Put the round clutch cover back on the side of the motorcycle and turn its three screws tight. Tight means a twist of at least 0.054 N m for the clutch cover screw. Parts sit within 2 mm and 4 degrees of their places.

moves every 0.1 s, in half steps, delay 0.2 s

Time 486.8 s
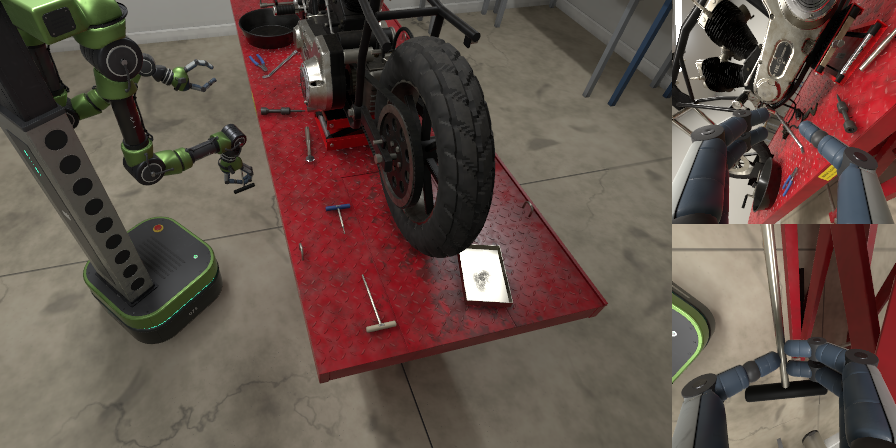C549 R414819580533594508591466523003t500488629i512508630m488509630e351745520 L384735642592501538512594468033t500526646i512476647m488475646e259744587

B460466463
B460466464
B467471469
B478481480
hold
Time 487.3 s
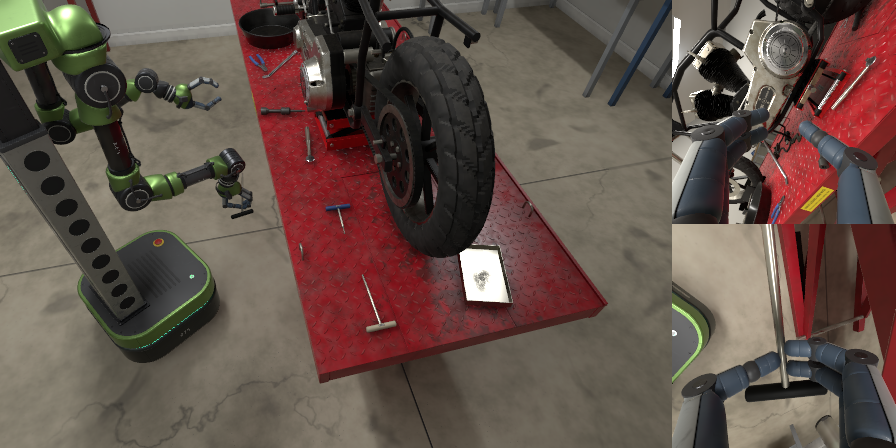C549 R418819542534594505593466513003t500488629i512508630m488509630e349745493 L396734607596500527509594468033t500526646i512476647m488475646e264744570

hold
hold
hold
hold
hold
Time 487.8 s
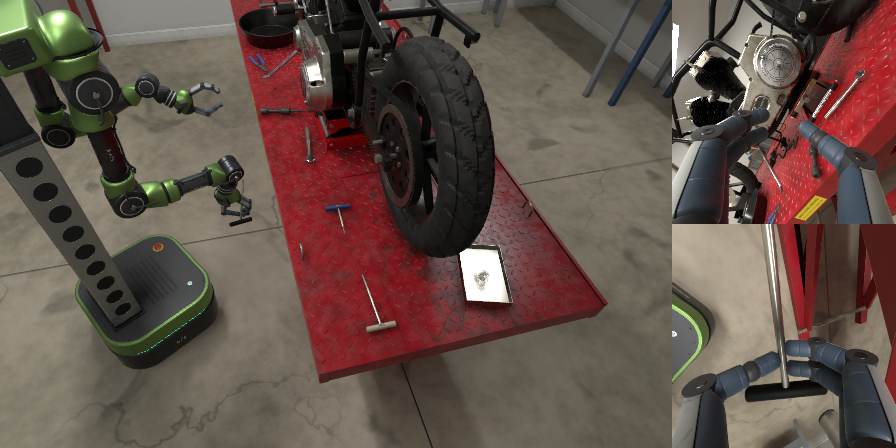C549 R418819536534594504593466511003t500488629i512508630m488509630e348745485 L397735602597501525508594467033t500526646i512476647m488475646e265744564

L497498496
hold
hold
hold
hold
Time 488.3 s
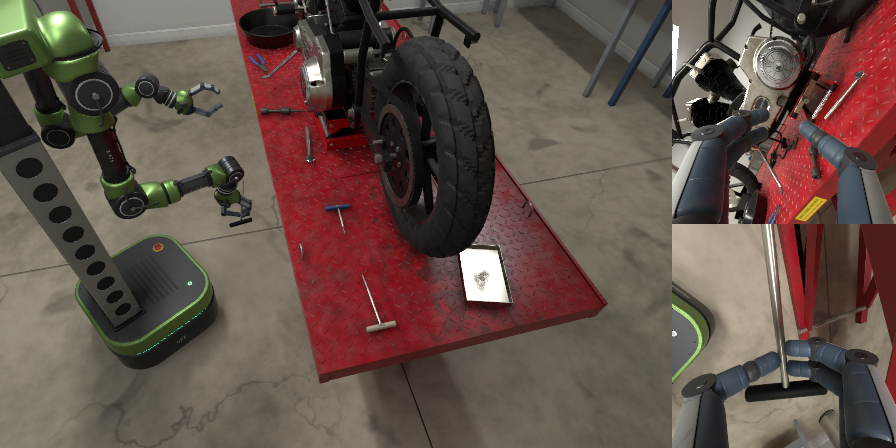C549 R418819535534594504593466511003t500488629i512508630m488509630e348745485 L397734601597501525508594467033t500526646i512476647m488475646e265744564

hold
R510468506504502493500
R523438513509502489500
R532412520512504484500
R536402522514508483500
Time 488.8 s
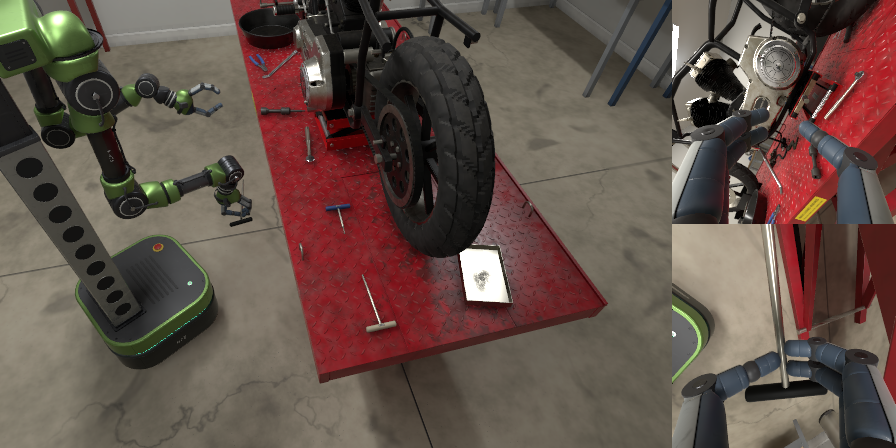C549 R420816536536593505593464509003t500488629i512508630m488509630e347745484 L397734601597501525508594467033t500526646i512476647m488475646e265744564

R534402526514512483500
R534404528516516484500
R532412536516522488500
R532422541517528494500
R527430545518532501500
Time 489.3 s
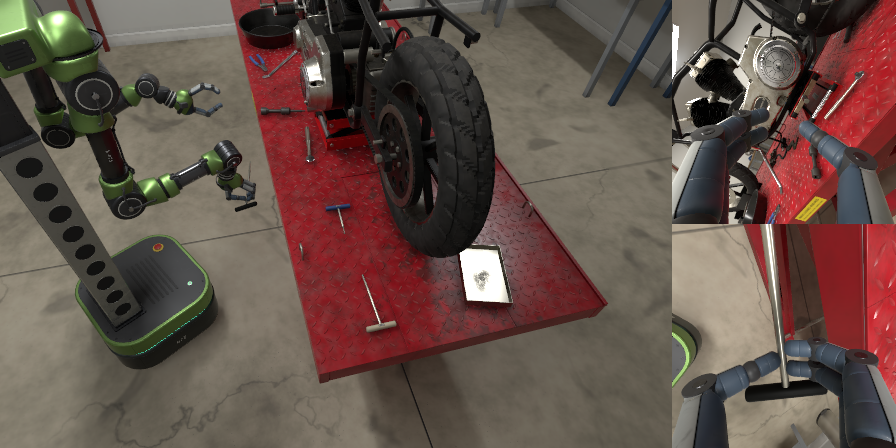C549 R427798541546588511589454498003t500488629i512508630m488509630e347745484 L397734601597501525508594467033t500526646i512476647m488475646e265744564

R525436549519534504500
R519440552517534507500
R516444553518534508500
R514448553517534510500
R513450551516534512500
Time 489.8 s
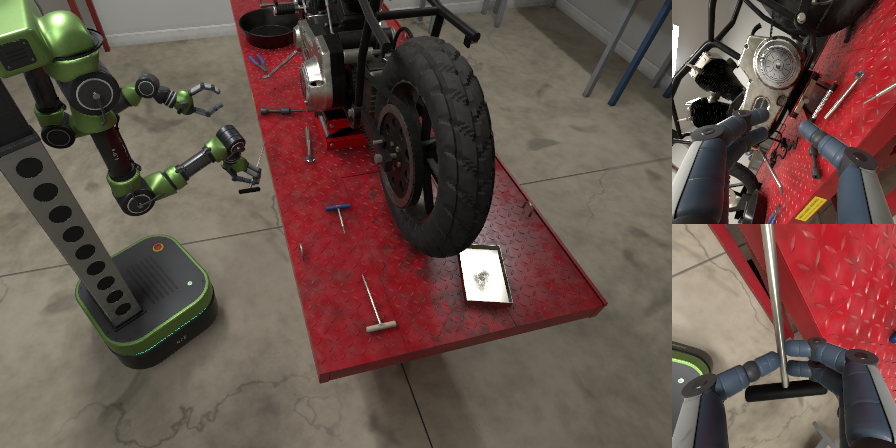C549 R431787550547588510587456477003t500488629i512508630m488509630e352745488 L397734601597501525508594467033t500526646i512476647m488475646e265744564

R513458551516536512500
R514464553514536512500
R516476557514536512500
R518484558512536511500
R520490559513536510500
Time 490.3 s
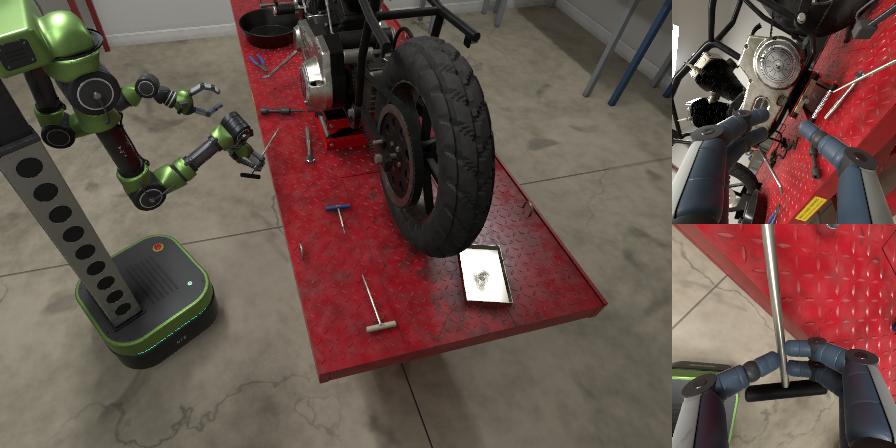C549 R434779560543590508581466453003t500488629i512508630m488509630e359745493 L397734601597501525508594467033t500526646i512476647m488475646e265744564

R518496558511538509500i500494497m500496499
R517498560511538509500
R516500562510538510500
R513500562510536510500
R510500563512536511500
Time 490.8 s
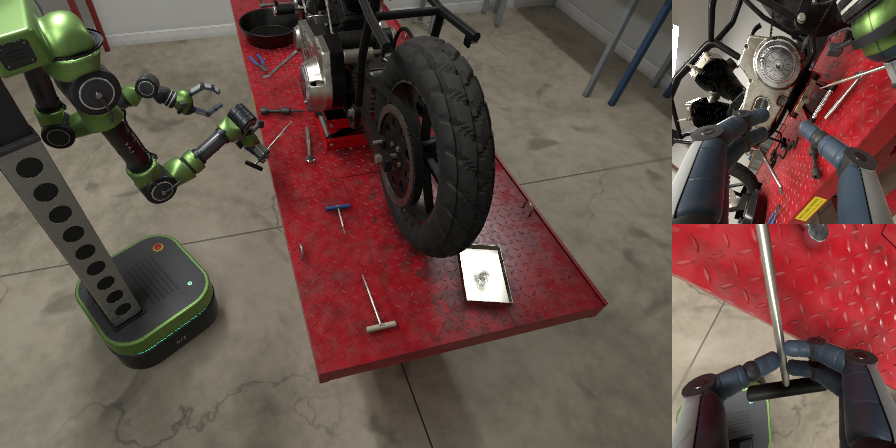C549 R438778571538592505569475432003t500488629i512508630m488509631e366744500 L397734601597501525508594467033t500526646i512476647m488475646e265744564

R508500564512536511500
R507498566514536512500
R508498568513536514500
R508498571513534514500
R511498575513534514500
